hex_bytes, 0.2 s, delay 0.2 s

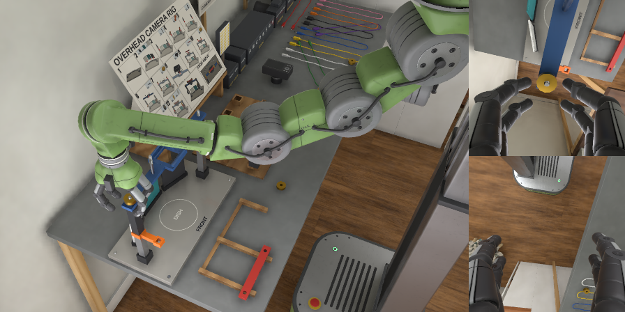R 566 941 1192, 0 100 0, -96 0 26, 126, tips 18 -74 147, 18 74 147, -18 74 147, -18 -74 147. L -239 852 642, 0 100 0, 97 0 -23, 44, tips 18 30 147, 18 -30 146, -18 -30 147, -18 29 147. Base. Camera 1133, 0 73 68, 100 0 0

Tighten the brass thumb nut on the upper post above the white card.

8008008008008008000008008008008008008008008008008008008007F8802819800800800BFA80078F7FD80086780180086C7FE80078F7FF800800800
